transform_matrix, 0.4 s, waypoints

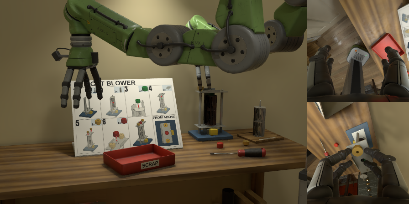R 580 -395 1080, -12 -9 -99, 61 -79 0, 29, tips 18 -23 146, 18 23 147, -18 23 146, -18 -23 147. L 516 280 1113, 0 0 -100, 45 -89 0, 126, tips 18 74 147, 18 -74 147, -18 -74 147, -18 74 147. Base. Camera -372 916 1298, 68 -71 -18, -72 -69 0
right matrix: 0.783 0.611 -0.121 0.580 0.604 -0.792 -0.091 -0.395 -0.151 -0.002 -0.988 1.080; gripper: 0.029; thumb: 0.018 -0.023 0.146; index: 0.018 0.023 0.147; middle: -0.018 0.023 0.146; ring: -0.018 -0.023 0.147
left matrix: 0.895 0.446 -0.002 0.516 0.446 -0.895 -0.002 0.280 -0.003 0.001 -1.000 1.113; gripper: 0.126; thumb: 0.018 0.074 0.147; index: 0.018 -0.074 0.147; middle: -0.018 -0.074 0.147; ring: -0.018 0.074 0.147
base: 0.000 0.000 0.000

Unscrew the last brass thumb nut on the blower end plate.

right matrix: 0.548 0.832 -0.083 0.584 0.823 -0.554 -0.125 -0.398 -0.150 0.000 -0.989 1.080; gripper: 0.006; thumb: 0.018 -0.004 0.139; index: 0.018 -0.004 0.135; middle: -0.018 -0.003 0.136; ring: -0.018 0.004 0.136
left matrix: 0.895 0.446 -0.002 0.516 0.446 -0.895 -0.002 0.279 -0.003 0.001 -1.000 1.113
